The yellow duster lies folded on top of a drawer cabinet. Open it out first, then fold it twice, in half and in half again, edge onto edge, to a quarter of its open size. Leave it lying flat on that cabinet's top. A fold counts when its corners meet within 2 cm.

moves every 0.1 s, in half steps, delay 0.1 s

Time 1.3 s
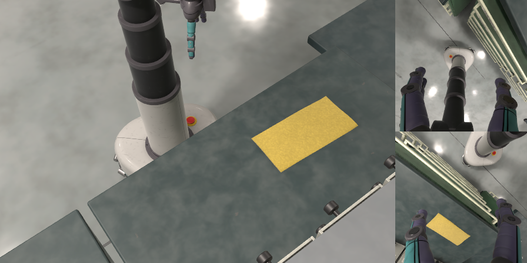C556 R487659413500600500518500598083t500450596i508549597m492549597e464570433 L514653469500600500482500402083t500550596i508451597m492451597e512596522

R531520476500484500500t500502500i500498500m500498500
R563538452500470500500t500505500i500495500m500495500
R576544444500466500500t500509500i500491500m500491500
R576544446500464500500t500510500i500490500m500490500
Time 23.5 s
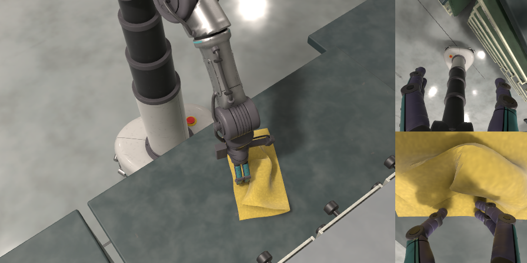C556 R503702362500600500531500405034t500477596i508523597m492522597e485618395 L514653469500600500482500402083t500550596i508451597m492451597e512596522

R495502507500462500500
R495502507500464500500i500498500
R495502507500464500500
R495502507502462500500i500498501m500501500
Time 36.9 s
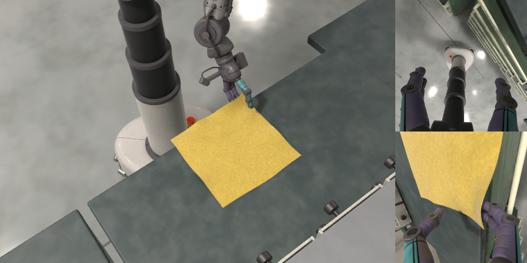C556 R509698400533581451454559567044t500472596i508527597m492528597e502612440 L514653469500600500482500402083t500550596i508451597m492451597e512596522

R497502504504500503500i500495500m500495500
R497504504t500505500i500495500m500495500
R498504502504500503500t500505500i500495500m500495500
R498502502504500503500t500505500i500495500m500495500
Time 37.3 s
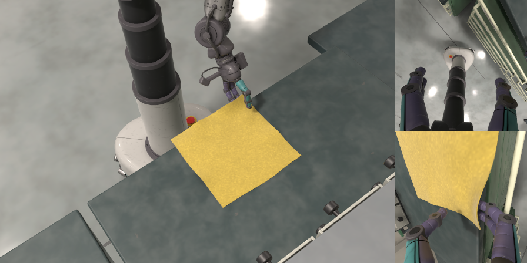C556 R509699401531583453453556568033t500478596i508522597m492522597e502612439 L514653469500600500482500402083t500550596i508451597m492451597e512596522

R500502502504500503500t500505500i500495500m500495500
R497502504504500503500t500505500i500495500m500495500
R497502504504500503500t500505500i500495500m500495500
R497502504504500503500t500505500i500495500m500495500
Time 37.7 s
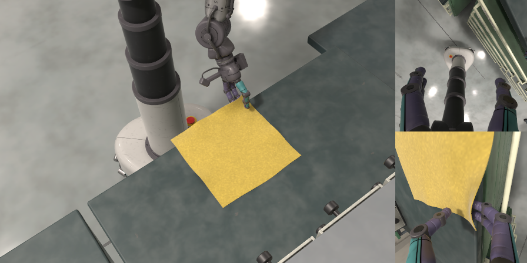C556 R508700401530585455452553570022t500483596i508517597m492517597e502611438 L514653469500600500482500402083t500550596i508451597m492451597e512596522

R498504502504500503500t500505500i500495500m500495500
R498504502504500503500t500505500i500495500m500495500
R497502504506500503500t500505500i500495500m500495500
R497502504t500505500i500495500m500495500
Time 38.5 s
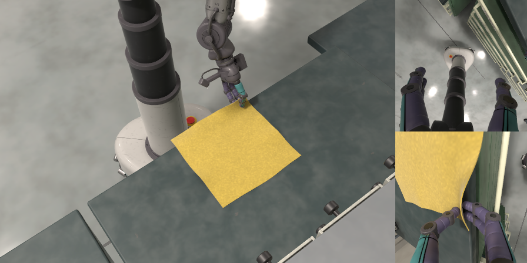C556 R507701402527588461450547573000t500495596i508506597m492506597e501610435 L514653469500600500482500402083t500550596i508451597m492451597e512596522

Rt500505500i500494500m500495500
R500500500t500506499i500493499m500494499
Rt500504499i500492499m500493499
Rt500507497i500493497m500495498
Rt500512494i500490495m500491496
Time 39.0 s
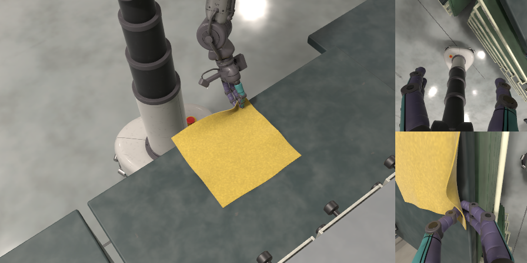C556 R507701402526588461450547573000t500495598i508504599m492503598e501610435 L514653469500600500482500402083t500550596i508451597m492451597e512596522

Rt500516491i500487493m500488494
Rt500516491
R503486496504500503500t500514493i500488494m500490495
R510462487511500508500t500513494i500489495m500491496
R515446478517500512500t500512494m500492496
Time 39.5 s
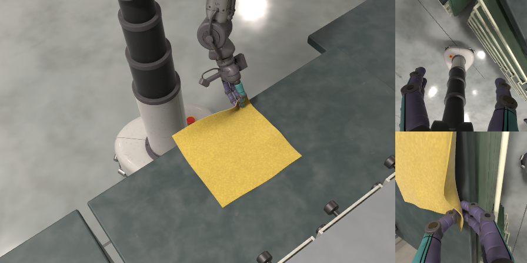C556 R508699402525589463450545574000t500496597i508504598m492502598e500605432 L514653469500600500482500402083t500550596i508451597m492451597e512596522

R520446470520500515500i500490495m500493496
R525452465524500515500t500511495
R528458459524500515500i500490496m500493497
R530466456522500515500
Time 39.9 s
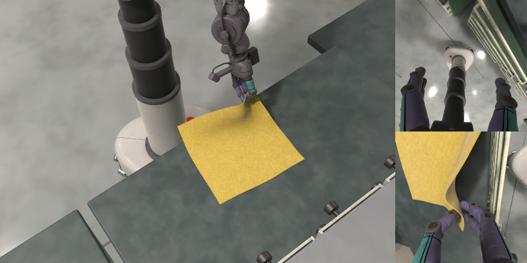C556 R513688395515596478446526580000t500496597i508504599m492502597e490594417 L514653469500600500482500402083t500550596i508451597m492451597e512596522

R533478452520500515500
R535490448518500513500m500494497
R535502448518500513500i500491496e502550456
R535510448517500512500t500511495
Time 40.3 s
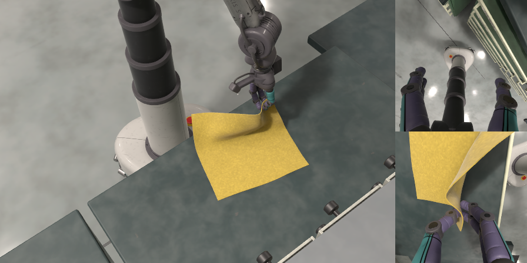C556 R520684384504600493444508582000t500496598i508504599m492502597e487601405 L514653469500600500482500402083t500550596i508451597m492451597e512596522

R537518448517500510500
R528516459513500508500
hold
hold
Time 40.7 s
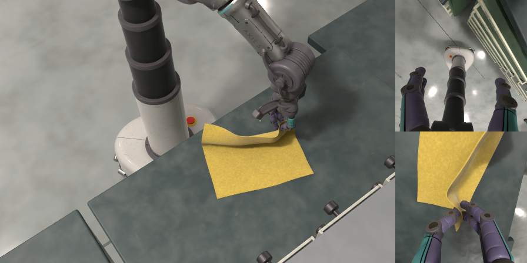C556 R526687375497600504444495583000t500496598i508504599m492502597e489615400 L514654469500600500482500402083t500550596i508451597m492451597e512596522

Rt500510495
hold
hold
hold
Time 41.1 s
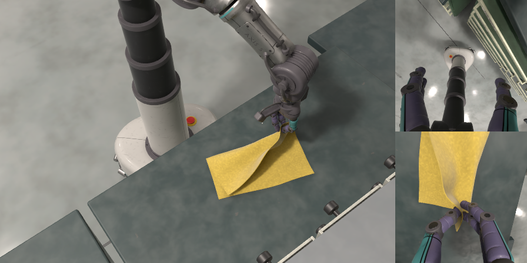C556 R526687375497600504444495583000t500496598i508504599m492502597e489614400 L514653469500600500482500402083t500550596i508451597m492451597e512596522

R500498500
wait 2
R500502498498502500500
R508512485494512497500
R518522472489522494500
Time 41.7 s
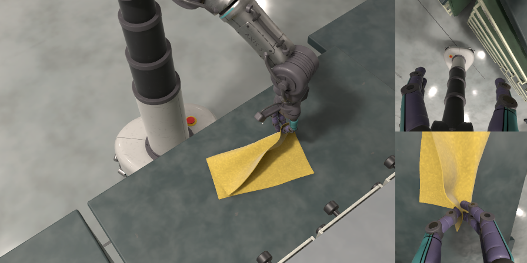C556 R527688374498600503445496584000t500496598i508504599m492502597e490616400 L514653469500600500482500402083t500550596i508451597m492451597e512596522

R521526466485526492500
R518526468485526492500
R516526474483522492500
R513526482481516491500
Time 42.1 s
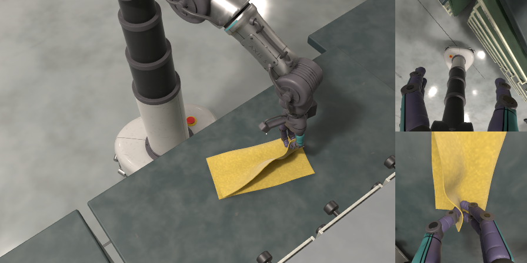C556 R531693367503600492462509592000t500496597i508504599m492502597e491626401 L514653469500600500482500402083t500550596i508451597m492451597e512596522

R510526483479514491500
R508524487479512493500
R505514493488508496500
hold
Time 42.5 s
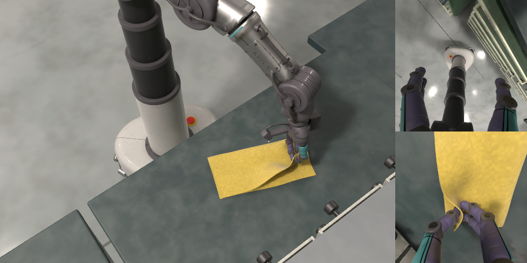C556 R533699363506597477472524593000t500496597i508504599m492502597e493630403 L514653469500600500482500402083t500550596i508451597m492451597e512596522

hold
hold
Rt500498500
hold
hold
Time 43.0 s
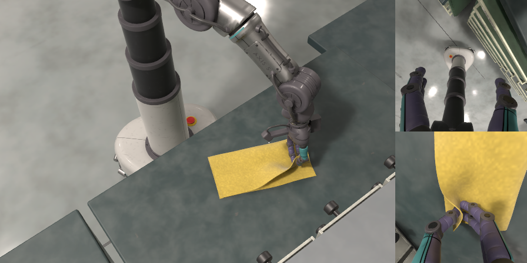C556 R534699363506597477473524593000t500493598i508502598m492501597e493630403 L514653469500600500482500402083t500550596i508451597m492451597e512596522

Rt500498500
Rt500498499
Rt500498499
Rt500498500
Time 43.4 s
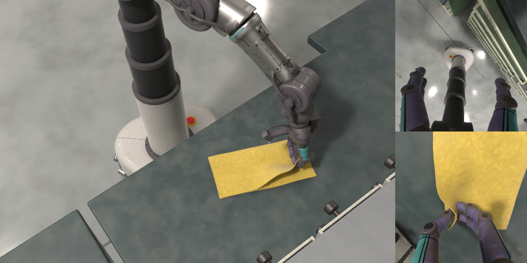C556 R534699363506597477473524593000t500488598i508498596m492498595e493630403 L514653469500600500482500402083t500550596i508451597m492451597e512596522

Rt500498499
Rt500498499
hold
Rt500498499
Rt500498499
Rt500497500
R501496494494500497500t500505499i500513502m500513502
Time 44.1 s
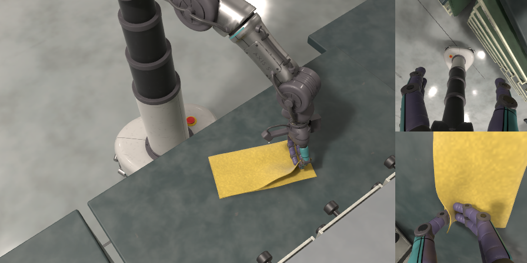C556 R534699363506597477473524593000t500485596i508496595m492497595e493630403 L514653469500600500482500402083t500550596i508451597m492451597e512596522

R504490484486500496500t500502500i500517502m500516502
R505482480484500496500t500499500i500519502m500518502
R504474484t500493500i500516501m500516501
R497468492500508500500t500490500i500514500m500514500
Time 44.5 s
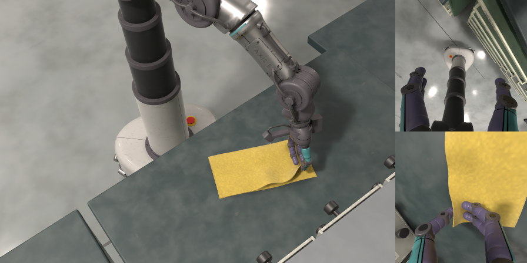C556 R534696360509595469474533591014t500486596i508511597m492511597e493627404 L514653469500600500482500402083t500550596i508451597m492451597e512596522

R488464500506522499500t500488500i500513500m500513500
R478466511511540495500t500488500i500513500m500513500
R471472522513558494500t500488500i500513500m500513500
R464476527513570492500t500488500i500513500m500512500
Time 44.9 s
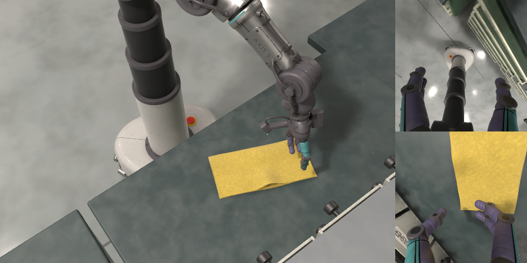C556 R531689361504596473496528596042t500473597i508526597m492526597e493618405 L514653469500600500482500402083t500550596i508451597m492451597e512596522

R460478531515574492500t500488500i500513500m500512500
R458478531515574492500t500488500i500512500m500512500
R458478531515574492500t500490499i500510499m500510499
R457480533515574492500i500506499e492458515
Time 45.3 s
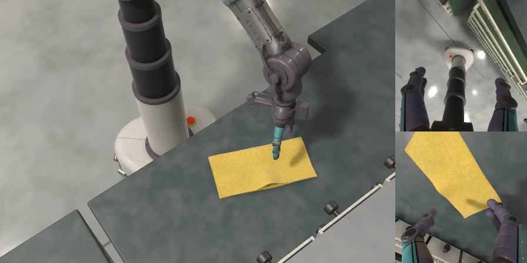C556 R522684368498599483550516585071t500458597i508541598m492541597e492607407 L514653469500600500482500402083t500550596i508451597m492451597e512596522

R457480533515574492500
R458478531513574492500m500501500
R458478531513574492500
R467484524513556496500
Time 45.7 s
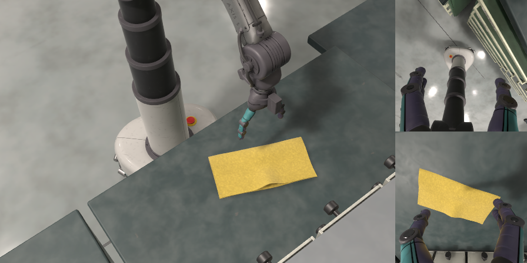C556 R513680375499600495589503545079t500454596i508545597m492545596e488597410 L514653469500600500482500402083t500550596i508451597m492451597e512596522

R484494512506526499500
hold
hold
R509524481500502500500
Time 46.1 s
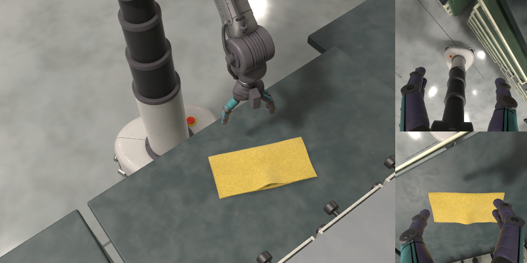C556 R510678378500600499596501527080t500454596i508545597m492545597e488596410 L514653469500600500482500402083t500550596i508451597m492451597e512596522

R517550460500506500500
R520558454500508500500
R520558458500508498500
R515552464500508498500
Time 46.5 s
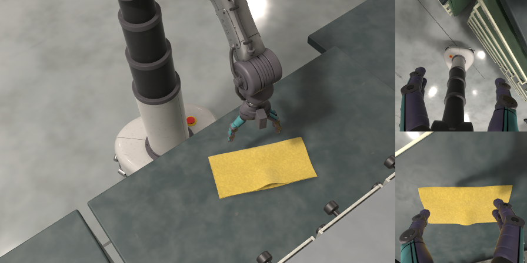C556 R513689370499600500597501522080t500454596i508545597m492545597e490611403 L514653469500600500482500402083t500550596i508451597m492451597e512596522

R512546469500506500500
R509538479
R506530489
R503522496
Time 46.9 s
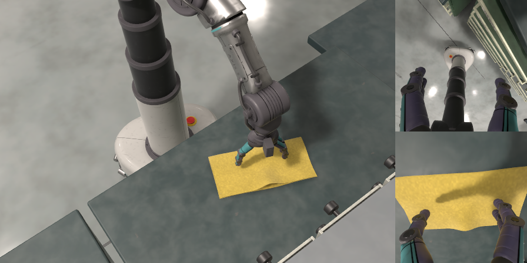C556 R516699364499600500598501519080t500454596i508545597m492545597e490623400 L514653469500600500482500402083t500550596i508451597m492451597e512596523

R500516500
R498510500
hold
hold
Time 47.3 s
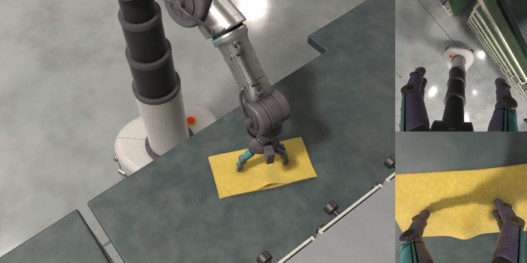C556 R516702363500600500598500519080t500454596i508545597m492545597e490625399 L514653469500600500482500402083t500550596i508451597m492451597e512596522

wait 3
R500500502
R500502502
R498502502500492500500
R494500503500478500500
R491500507500468500500
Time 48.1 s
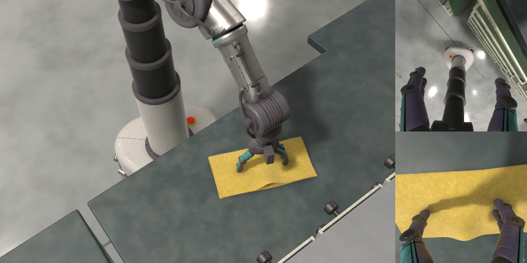C556 R515702364500600500597500524080t500454596i508545597m492545596e490624399 L514653469500600500482500402083t500550596i508451597m492451597e512596522

R493500509500464500500
R491502507500462500500
R491502507500462500500
R489502507500464500500
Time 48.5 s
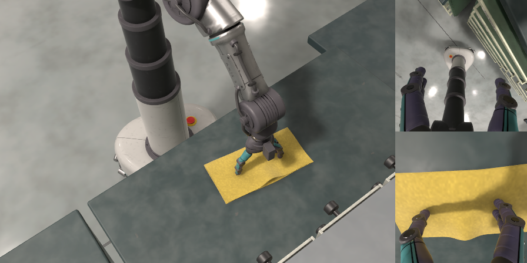C556 R514702365500600500587500550080t500454596i508546596m492545596e489621398 L514653469500600500482500402083t500550596i508451597m492451597e512596522

R489502507500464500500m500500501
R491502507500464502500t500500501i500499501
R491502507500464502500
R491502507500462500500m500499501
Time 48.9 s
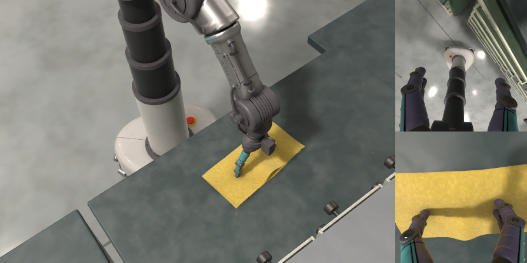C556 R512702367500600500570500572081t500454596i508547596m492547597e488619397 L514653469500600500482500402083t500550596i508451597m492451597e512596522

R489502509500462500500
R489504507500464500500t500501500i500498500m500498500
R491504507500464502500t500504501i500497501m500497501
R491502507500464502500t500509502i500493502m500494502
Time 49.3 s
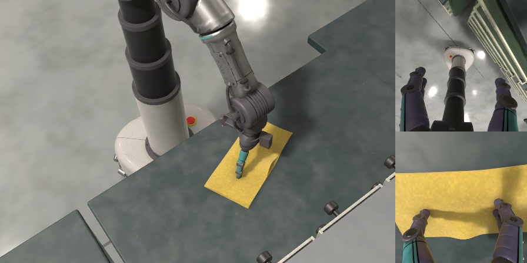C556 R510702368500600500547500588081t500453596i508546597m492546597e486617396 L514653469500600500482500402083t500550596i508451597m492451597e512596522

R489502507500462500500t500513502i500491502m500491502
R489504507500462500500t500509502i500493502m500493502
R489504509500464502500t500506501i500496501m500496501
R489504509500464502500t500502500i500499500m500499500
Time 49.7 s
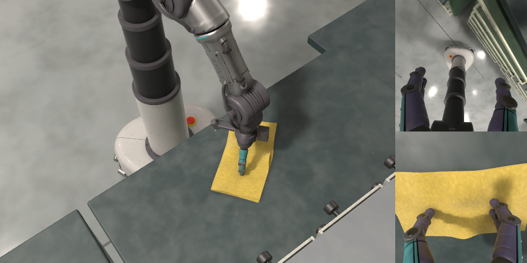C556 R508702370500600500520500598068t500461598i508540598m492540598e484615395 L514653469500600500482500402083t500550596i508451597m492451597e512596522

R491504507500462500500t500500499i500500499m500501499
R489504507500462500500t500498499i500501499
R489502507500464502500t500499499i500500499
R491502507500464502500
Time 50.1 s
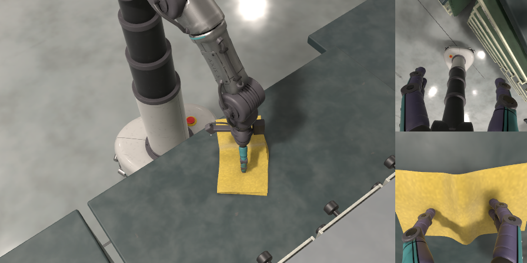C556 R506702372500600500492500600070t500460597i508541598m492541597e482613393 L514653469500600500482500402083t500550596i508451597m492451597e512596522

R491502507500464500500m500499500
R489500507500464500500
R489502507498462500500
R491502507500464500500
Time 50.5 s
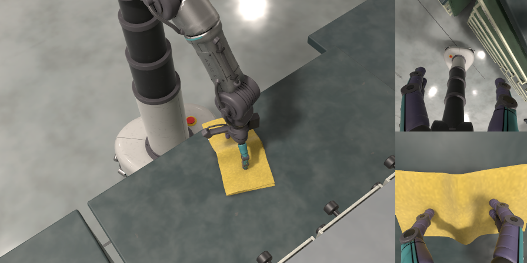C556 R504702373500600500464500593070t500460596i508540597m492541597e480612392 L514653469500600500482500402083t500550596i508451597m492451597e512596523

R491502507500464500500
R493502505500472500500
hold
hold
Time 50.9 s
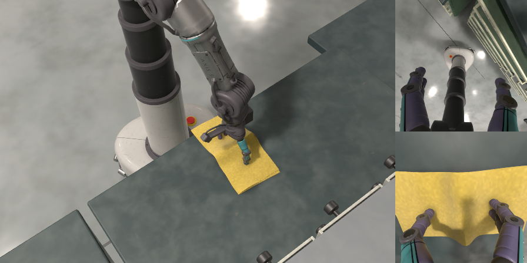C556 R502702374500600500444500583070t500459596i508540597m492541597e479612391 L514653469500600500482500402083t500550596i508451597m492451597e512596522

R498502500498500500500
hold
hold
R496480503t500499500
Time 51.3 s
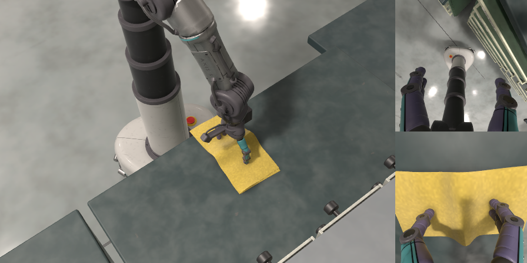C556 R502702375500600500443500582070t500459596i508540597m492541597e479611391 L514653469500600500482500402083t500550596i508451597m492451597e512596522

R490460511496500497500i500501500m500501500
R485458522487500492500t500497500i500502500m500502500
R477464533478500485500t500497500i500503500m500503500
R473468539474500482500t500497500
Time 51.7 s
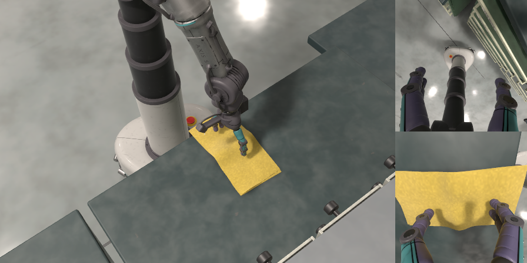C556 R500695378505600493443509582073t500458596i508542597m492542597e480600397 L514653469500600500482500402083t500550596i508451597m492451597e512596523

R473474539476502483500
R483484524485502490500
R493494507494500497500
hold
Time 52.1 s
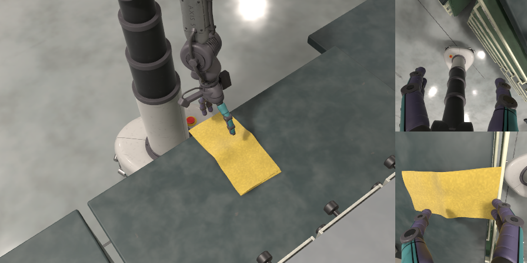C556 R495690384514597479446526580077t500455596i508544597m492544597e484595407 L514653469500600500482500402083t500550596i508451597m492451597e512596522

hold
R487516524489500492500t500502500i500499500
R474534547476500483500t500506500i500495500m500496500
R471540549472500480500t500509500i500492500m500493500e570576566
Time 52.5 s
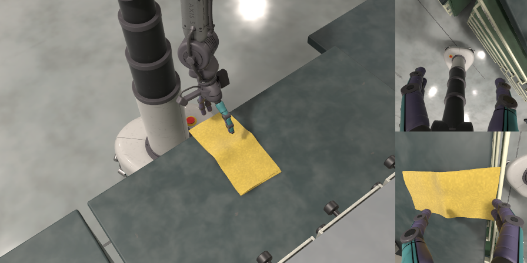C556 R493693388518594473447533578076t500456596i508543597m492544597e492600414 L514653469500600500482500402083t500550596i508451597m492451597e512596522

R477542539472500482500t500511500i500490500m500490500e554586552
R487544520474500482500i500489500m500490500
R495542505478500485500t500506500i500491500m500490500
R505530493487500490500t500504500i500496500m500497500
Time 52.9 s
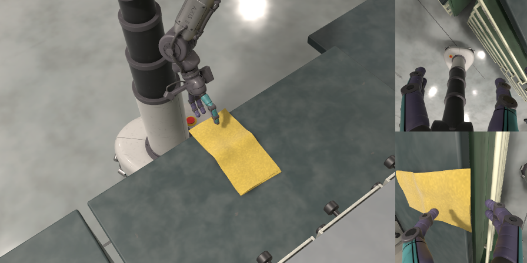C556 R490702394530584455453555569054t500467596i508532597m492533597e501619423 L514653469500600500482500402083t500550596i508451597m492451597e512596522

R512514483t500504500i500497500m500496500
R513502482t500497500i500498500m500499500
R510494483t500502500i500493499m500494499
R508484489t500499500i500499500m500498500
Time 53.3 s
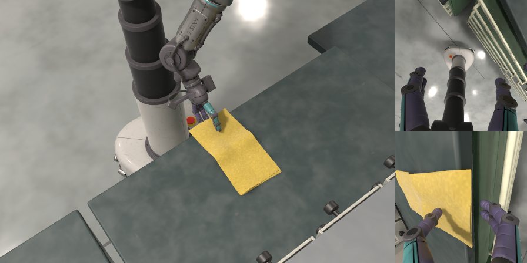C556 R492705391533581452454559567048t500469597i508528597m492529597e501620422 L514653469500600500482500402083t500550596i508451597m492451597e512596523

R505476493t500503500
R503472496t500504500i500499500m500497500
R502472498t500508499i500493499m500494499
R500480498i500492499
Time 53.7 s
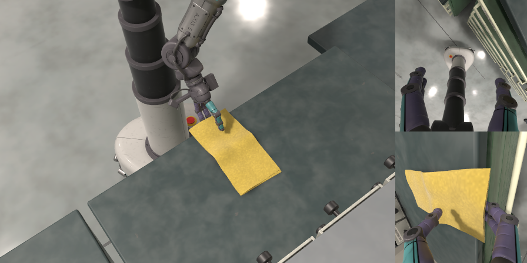C556 R493700389533581452454558567044t500472597i508527597m492527597e500614422 L514653469500600500482500402083t500550596i508451597m492451597e512596523

R500492500t500499500i500502500m500502500
hold
Rt500496500
hold
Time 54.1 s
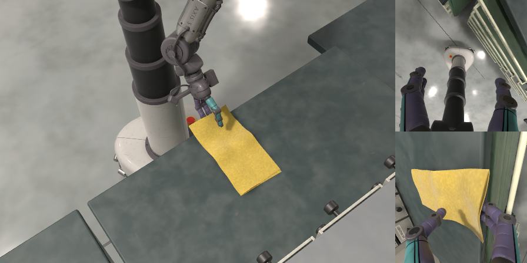C556 R493698389533581452454558567041t500473596i508525597m492526597e500613422 L514653469500600500482500402083t500550596i508451597m492451597e512596523

Rt500504500i500495500m500495500
R498502502502500502500t500505500i500495500m500495500
R498504502504500503500t500505500i500495500m500495500
R498504502504500503500t500505500i500495500m500495500
